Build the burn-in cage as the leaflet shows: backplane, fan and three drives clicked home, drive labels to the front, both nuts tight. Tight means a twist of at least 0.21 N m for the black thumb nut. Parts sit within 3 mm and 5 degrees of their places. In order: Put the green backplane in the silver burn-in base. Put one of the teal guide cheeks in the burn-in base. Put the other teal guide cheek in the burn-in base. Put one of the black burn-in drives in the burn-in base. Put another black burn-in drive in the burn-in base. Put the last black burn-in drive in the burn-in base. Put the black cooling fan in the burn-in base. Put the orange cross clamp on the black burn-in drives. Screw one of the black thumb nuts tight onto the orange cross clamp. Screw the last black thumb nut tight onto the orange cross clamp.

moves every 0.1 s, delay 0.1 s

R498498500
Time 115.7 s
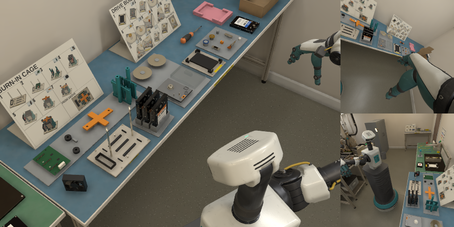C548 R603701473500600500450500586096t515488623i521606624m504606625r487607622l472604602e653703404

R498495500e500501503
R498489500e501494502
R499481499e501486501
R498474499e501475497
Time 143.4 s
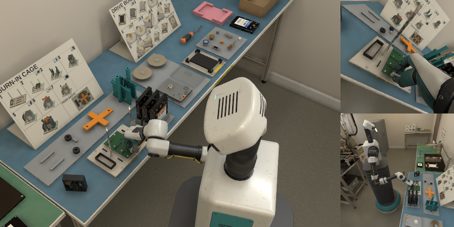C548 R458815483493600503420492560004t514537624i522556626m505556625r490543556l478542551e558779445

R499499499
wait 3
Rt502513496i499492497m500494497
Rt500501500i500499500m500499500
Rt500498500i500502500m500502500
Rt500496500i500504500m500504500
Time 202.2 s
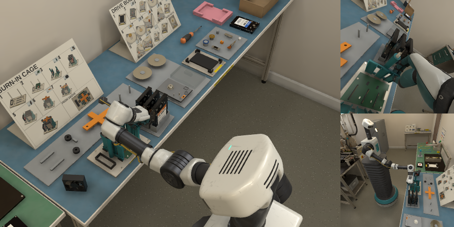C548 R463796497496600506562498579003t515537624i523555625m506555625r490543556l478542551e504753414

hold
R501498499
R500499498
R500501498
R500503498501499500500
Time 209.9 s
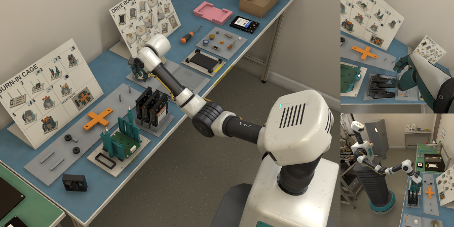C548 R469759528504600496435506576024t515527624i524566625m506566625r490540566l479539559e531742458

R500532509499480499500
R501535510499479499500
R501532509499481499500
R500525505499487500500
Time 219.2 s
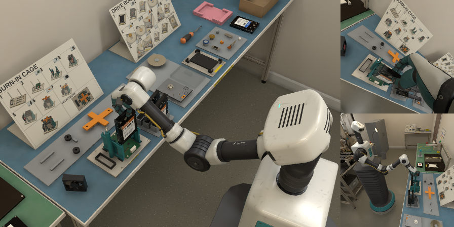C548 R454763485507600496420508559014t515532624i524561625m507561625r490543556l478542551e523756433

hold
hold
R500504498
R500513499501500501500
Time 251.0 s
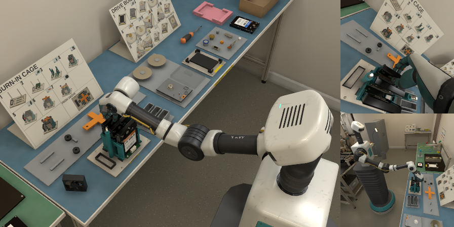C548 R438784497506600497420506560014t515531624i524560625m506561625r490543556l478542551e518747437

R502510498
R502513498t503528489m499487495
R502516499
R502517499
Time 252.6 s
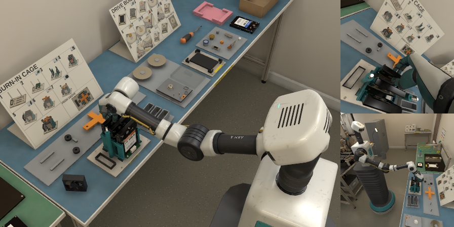C548 R438785497506600497420506560014t515530624i524560625m505560625r490543556l478542551e518747437

R502497499t501515496i499493498m500493497
R502499499t500499500i500499500m500499500
Rt500498500i500502500m500502500
Rt500497500i500504500m500504500
hold
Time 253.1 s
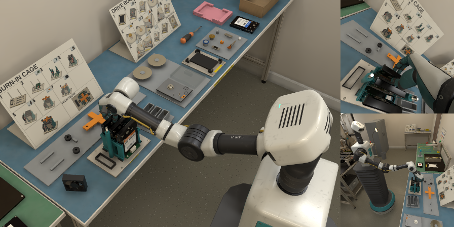C548 R438785497505600497420506560018t515529625i524561626m505561626r490543556l478542551e518747437

hold
Rt500498500
hold
R501497498t500497500i500499500
R501492498
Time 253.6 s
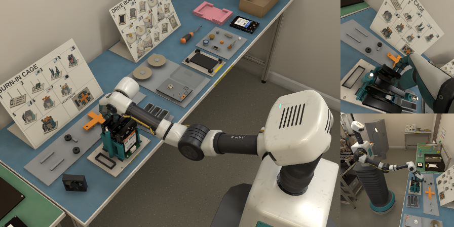C548 R438785497506600497420506560021t515528624i524564625m505564625r490543556l478542551e518747437

R503484499501500500500t499491500i500506500m500506500r500499502l500499501
R510471502506501497500t500478499i500519500m500518500r500498504l500499503
R518462506510502493500t500471499i500530500m500529500r500498507l501497504
R523458508514502491500t501467498i500531500m501533500l501498505
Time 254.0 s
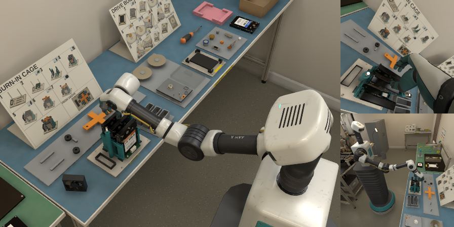C548 R442775499510599504421506561058t515508624i524582626m505581626r490541560l478541553e518747436

R524459509515502490500t500480499l500499502
R520468507512502491500t500491499r500500502l500500502
R514478504508502494500i500504499r500500502l500500502
R507489502504501497500r500500502
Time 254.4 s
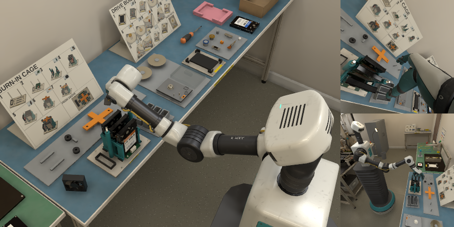C548 R450763503521596519423504564096t515489623i524602626m506604625r490541563l478539556e517747435

R503495500r500500502l501500502
Rl501500502
Rt500501500
hold
B500499503
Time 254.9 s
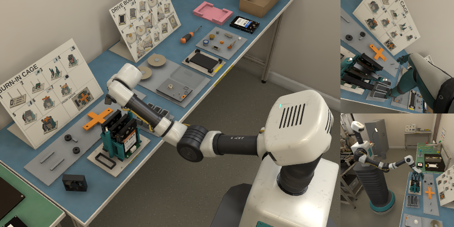C548 R451761504522595521424504565096t515490623i524604625m506604625r490541566l479539559e517746435

B499496511
B498493523
B498489535
B497485546
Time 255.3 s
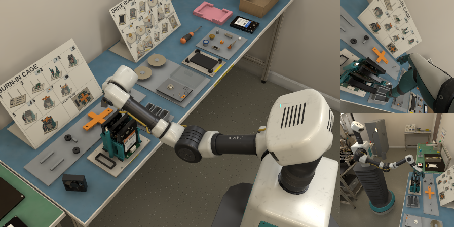C548 R444761498521595522420504560096t515490623i524604625m506604625r490541566l479539559e514746435

B497481557
B497479563
B496478569
B496477574
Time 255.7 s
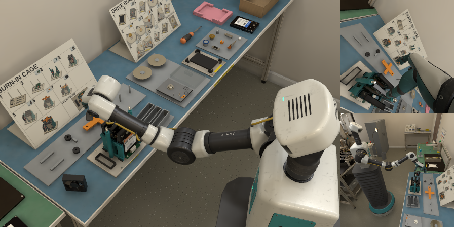C548 R425761481516595526410504543096t515490623i524604625m506604625r490541566l479539559e506746431

B497476576
B496475575
B496476574
B497478569
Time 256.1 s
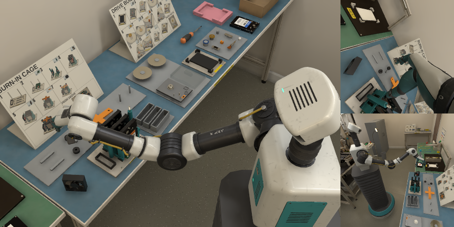C548 R409761459511595529403504524096t515490623i524604625m506604625r490541566l479539559e499746427

B497480563
B497482555
B497485545
B498489535
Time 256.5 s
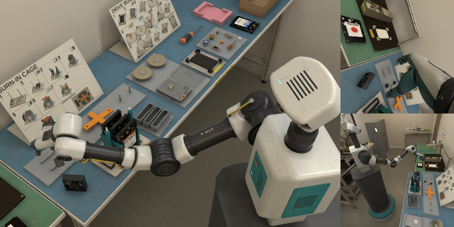C548 R397761434505595530400504504096t515490623i524604625m506604625r490541566l479539559e491746420

R502498499 B498493523
B499497510
hold
hold
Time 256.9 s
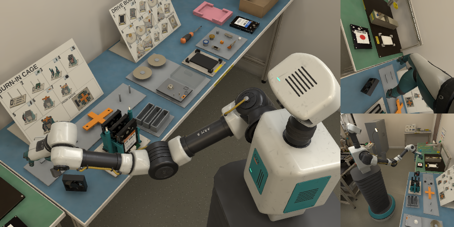C548 R396761428504595531400504500096t515490623i524604625m506604625r490541566l479539559e490746418

hold
hold
R504506503502500500500
R507516505505501501500
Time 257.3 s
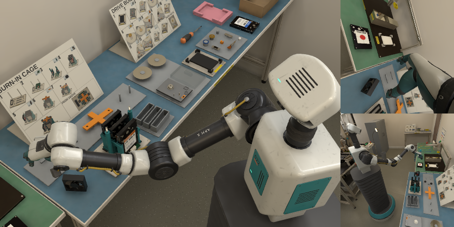C548 R396761428504595531400504500096t515490623i524604625m506604625r490541566l479539559e490746418

R511529507508501501500
R513538510510501501500
R515544512512502501500
R515546513512502502500
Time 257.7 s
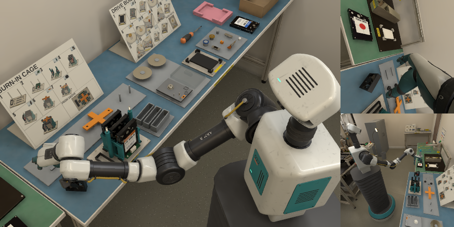C548 R401777434503590544400502503096t515490623i524604625m506604625r490541566l479539559e498757419

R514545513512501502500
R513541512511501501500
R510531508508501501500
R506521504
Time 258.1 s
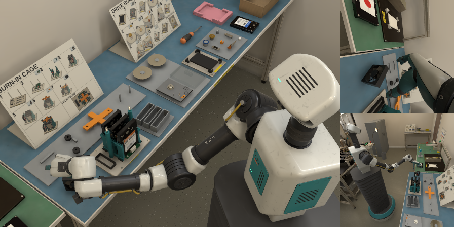C548 R405794439503583556400500505096t515490623i524604625m506604625r490541566l479539559e506765420

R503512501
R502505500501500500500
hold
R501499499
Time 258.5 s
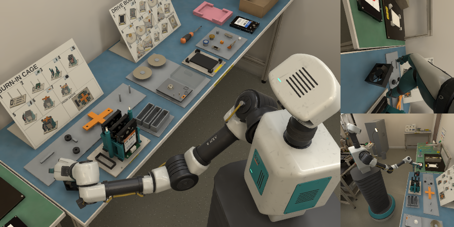C548 R406798440503582557400500505096t515490623i524604625m506604625r490541566l479539559e507766420

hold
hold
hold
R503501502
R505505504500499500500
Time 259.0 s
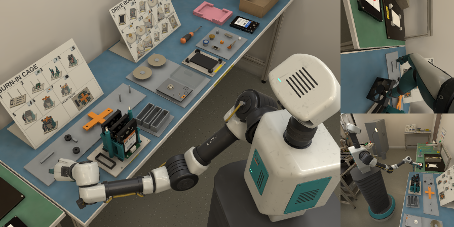C548 R406798440503582557400500505096t515490623i524604625m506604625r490541566l479539559e507767420

R506510505500498500500
R505513505
R504515504500499500500
R503515502t500509501i499494500m500495500
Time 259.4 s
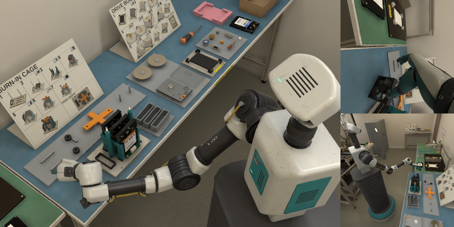C548 R407803442502582557400500503096t515490623i524604625m506604625r490541566l479539559e509769423

R502512500
R501507499t500508501i500494500m500495500
R501502499t500506500i500495500m500495500
Rt500506500i500494500m500495500
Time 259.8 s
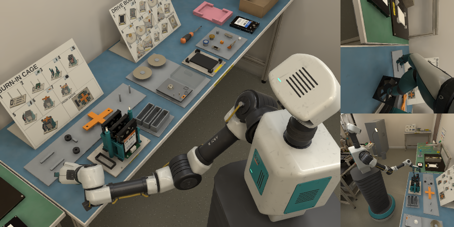C548 R407808442502582557400500503085t515499624i523598625m506599625r490541566l479539559e510769423

Rt500506500i500494500m500495500
Rt500506500i500494500m500495500
Rt500506500i500494500m500495500
Rt500505500i500494500m500495500
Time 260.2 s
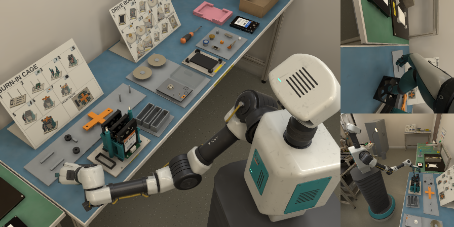C548 R407808442502582557400500502069t515506624i523589625m506592625r490541566l479539559e510769423

Rt500505500i500494500m500495500
Rt500504500i500494500m500495500
Rt500504500i500495500m500495500
Rt500504500i500495500m500495500
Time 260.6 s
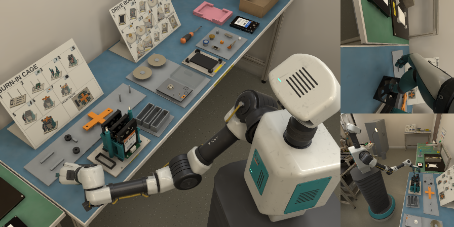C548 R407808442502582557400500502057t515512624i523582625m506586625r490541566l479539559e510769423

R503495502500501500500t500504500i500495500m500495500
R507488506500504500500t500504500i500495500m500495500
R514481515500509500500t500503500i500495500m500495500
R524478527500515500500t500503500i500496500m500495500
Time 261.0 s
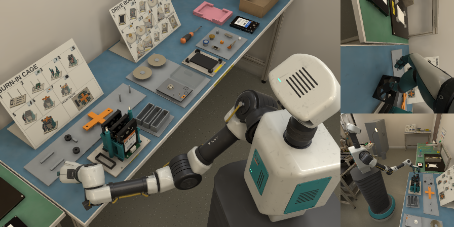C548 R409805444504582557400500506046t515517624i523576625m506580625r490541566l479539559e511770424

R530477536500519500500t500503500i500496500m500495500
R533477539500521500500t500504500i500496500m500495500
R533478539500522500500t500504500i500501500m500495500
R533479538501523500500t500504500i500502500m500495500
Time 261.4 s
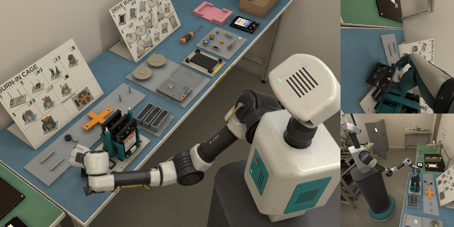C548 R420798456516582554404500528038t515520624i523572625m506574625r490541566l479539559e513772430

R527488531501521499500t500504500m500495500
R516505519500517499500t500504500m500495500
R507516508500512499500t500504500m500495500
R502513501t500504500m500495500
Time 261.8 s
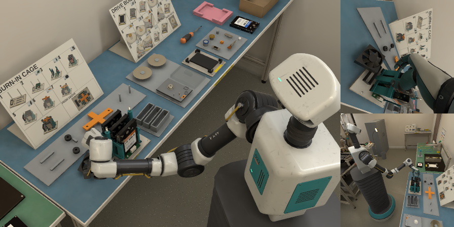C548 R431796469532582547417500556031t515525624i523574625m506567625r490541566l479539559e513773437

R501506499501502500500t500504500m500495500
R501502499t500504500m500495500
R501500499t500504500m500495500
Rt500504500m500495500
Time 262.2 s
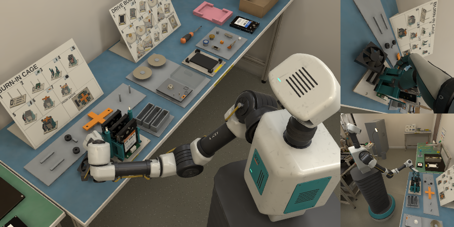C548 R431799469534582547419500558024t515529624i523574625m506562625r490541566l479539559e513773436

Rt500503500m500495500
Rt500504500m500495500
Rt500504500m500495500
Rm500495500
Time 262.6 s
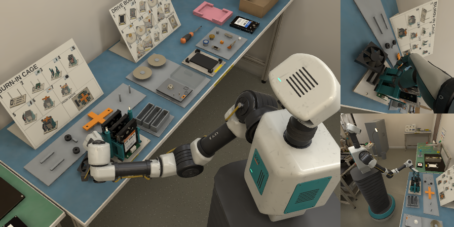C548 R431799469534582547419500558016t515533624i523574625m506556626r490541566l479539559e513773436

Rt499504500
Rt499504500
Rt500504500
Rt500504500
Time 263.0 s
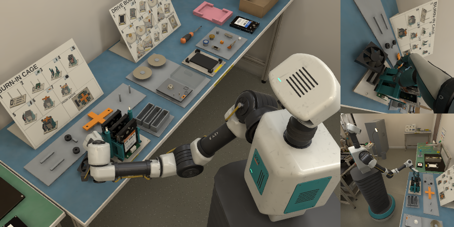C548 R431799469533582547419500558009t515538624i523574625m506551626r490541566l479539559e513773436

Rt500501499m500499499
Rt501511496i500494499m500494497r500500499l500500499
Rt500503500i500497500m501500500r500500501l500500501
Ri500496500l500500501
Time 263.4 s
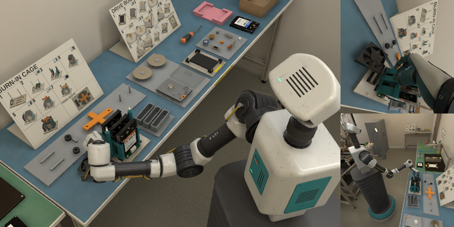C548 R431799469533582547419500558003t516543623i524571625m506550625r490541565l479539559e513773436

Ri500497501r500500501l500500501
Ri500496500
Ri500495500 B506500500
Ri500494500 B516500500
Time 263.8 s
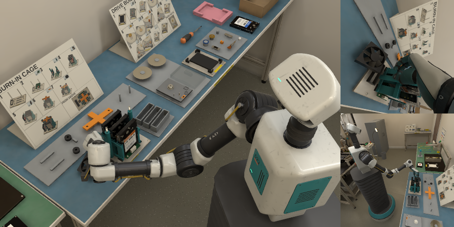C548 R431799469533582547419500558002t516543625i524567625m507552626r490541566l478539560e513773436

B525499500
Ri500495500 B530499500
Ri500494500 B529499500
Ri500494500 B521500500
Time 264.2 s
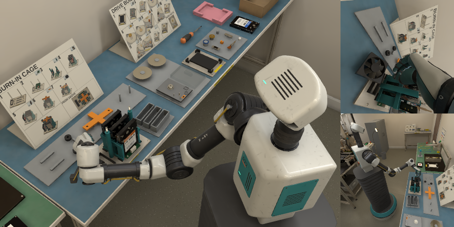C548 R420799467534582547419500558000t516543625i524561626m507552626r490541566l478539560e503772434

Ri500494500 B510500500
Ri500494500
Rt500503498i500495499m499497498
Rt500505498i499498499r500500497l501500498
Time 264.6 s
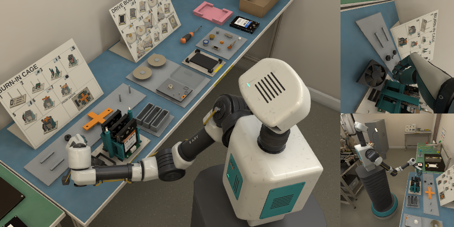C548 R417798466533582546419500558000t516543625i524553626m507551626r490541566l478539560e499773433

Rl501500497
Rr500500497
Ri500499499r500500497l500500498
Rl500501498
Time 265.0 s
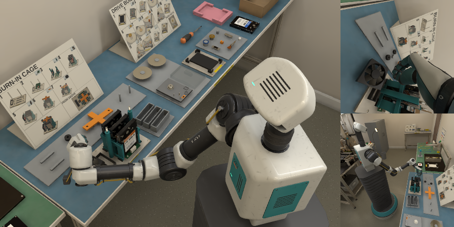C548 R416799466534582547419500558000t516544624i523554625m506551625r490540563l479539557e498772433

Rr500501498
Rl500501499
hold
hold
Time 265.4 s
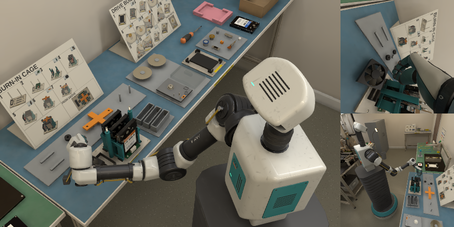C548 R416799466533582547419500558000t516544624i524554625m506551625r490541561l479540555e498773433

R501499499499500501500t499492502i501509502m501509502r500500501
R502499499497500503500t499467504i504531504m501528504r500500502l500500502
R503500499494499505500t499449500i502544501m501547501r500500503
R503501500492499506500t500455497i500539497m499538499
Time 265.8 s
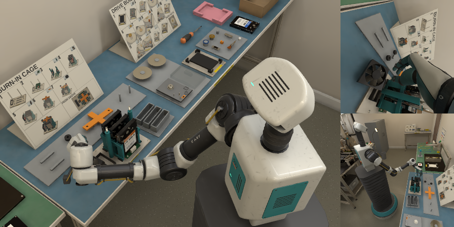C548 R416799466531584544419500558031t515525628i526574629m507569629r490541562l478540556e499773434

R504501500491499506500i497521496m499527496r500500502l500500502
R504501500491500507500
R503502499491500507500t500497499r500499501
R503502499491499507500r500499501l500499501
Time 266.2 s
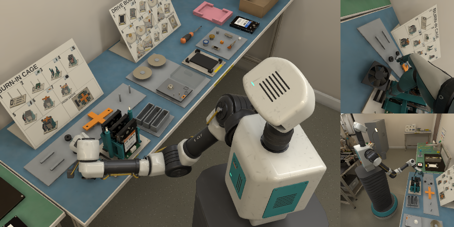C548 R417801466523591534418499558096t515490624i524604625m506604625r490541565l478540559e503775438

R503501499491499507500
R504502500491499507500r500500501
R503502500491499507500l501499500
R504502500491499507500
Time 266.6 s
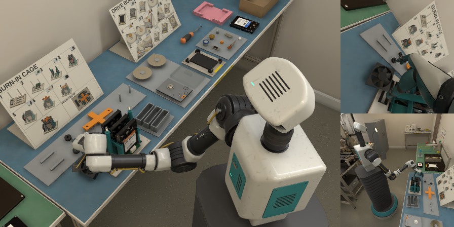C548 R417803465513597522418498557096t515489623i524604625m506605625r490540566l478539559e508777444

R504502499491500506500
R503502499491500506500
R503502500491499507500
R503502500492499507500
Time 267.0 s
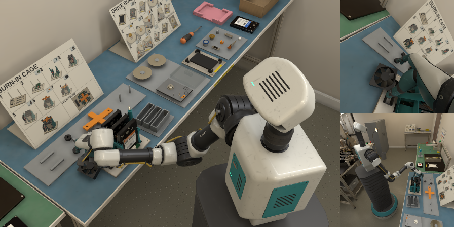C548 R418804465504599509417498556096t515489623i524604625m506605625r490540566l479539559e513778451

R503502500492499507500
R503502499492500506500
R503501499494500504500
R502500499496500503500
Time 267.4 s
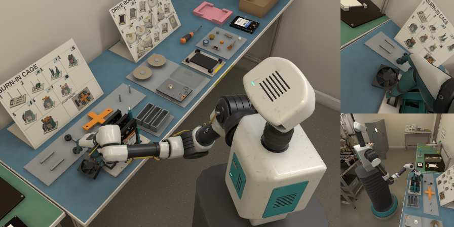C548 R418806464495600498417497556096t515489623i524604625m506605625r490540566l479539559e519778458

hold
R500499499499500501500
hold
hold
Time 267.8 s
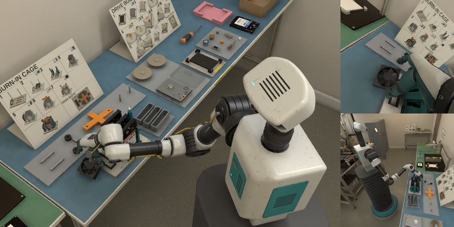C548 R418806464493600495417496556096t515489623i524604625m506605625r490540566l479539559e521778461

hold
hold
hold
R500499500
hold
R500499499
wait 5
R501502499
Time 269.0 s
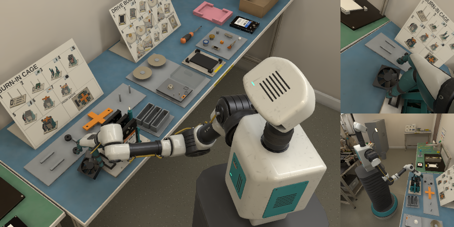C548 R418806464493600495417496556096t515489623i524604625m506605625r490540566l479539559e521778460

R501506500
R502511500
R502514500500500499500
R502515499
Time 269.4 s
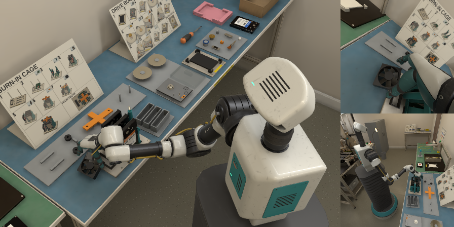C548 R419810465493600495417497556096t515489623i524604625m506605625r490540566l479539559e522778460

R501514499t500508501i500496500m500495500
R501510499
R501506499t500507501i500495500m500495500
Rt500505500i500495500m500495500
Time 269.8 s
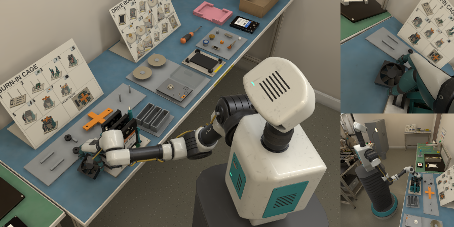C548 R419815465494600495417497556088t515497624i524599625m506600625r490540566l479539559e522779458

Rt500504500i500495500m500495500
Ri500495500m500495500
Rt500504500i500495500m500495500
Rt500499500i500495500m500495500
